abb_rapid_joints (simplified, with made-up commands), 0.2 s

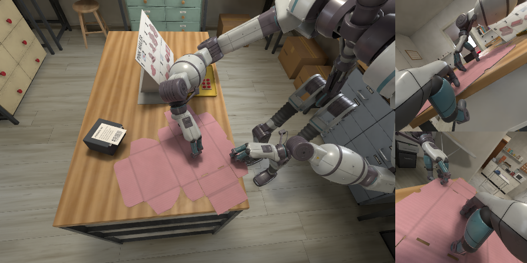R joints 69 32 -47 97 79 -78 -45, 677 -44 842, 0 1 -100, -1 100 1, 83, tips 21 6 153, 30 110 155, 6 108 154. L joints 10 39 -27 135 -12 -38 39, 518 102 811, 52 -20 -83, -77 31 -55, 25, tips 24 -26 134, 25 -89 136, 8 -54 93. Torso joints 458. Base. Camera 885 335 1574, -30 -48 -83, -89 45 6
T_ROB_R: MoveAbsJ [68.6,32.3,-47.2,96.9,78.8,-77.7,-45.2], v10, fine, tool0;
T_ROB_R: g_MoveTo 83.0;
T_ROB_R: Set_thumb [21.2,5.7,152.5];
T_ROB_R: Set_index [30.3,109.6,154.6];
T_ROB_R: Set_middle [5.8,108.5,154.1];
T_ROB_L: MoveAbsJ [10.4,38.9,-26.7,135.3,-12.1,-37.7,39.5], v10, fine, tool0;
T_ROB_L: g_MoveTo 25.4;
T_ROB_L: Set_thumb [23.8,-25.8,133.5];
T_ROB_L: Set_index [24.8,-88.9,135.6];
T_ROB_L: Set_middle [8.2,-54.3,93.0];
Set_torso [457.9];
Set_base [0.0,0.0,0.0];

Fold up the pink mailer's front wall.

T_ROB_R: MoveAbsJ [68.6,32.1,-47.6,96.4,78.3,-77.8,-45.1], v20, fine, tool0;
T_ROB_R: g_MoveTo 84.1;
T_ROB_R: Set_thumb [22.2,6.6,153.5];
T_ROB_R: Set_index [29.7,110.1,154.5];
T_ROB_R: Set_middle [4.9,112.0,155.1];
T_ROB_L: MoveAbsJ [9.3,37.3,-25.4,134.1,-14.7,-33.5,40.2], v40, fine, tool0;
T_ROB_L: g_MoveTo 25.5;
T_ROB_L: Set_thumb [23.9,-25.2,133.8];
T_ROB_L: Set_index [24.6,-89.4,135.8];
T_ROB_L: Set_middle [8.2,-54.3,93.4];
Set_base [0.0,-0.2,0.0];
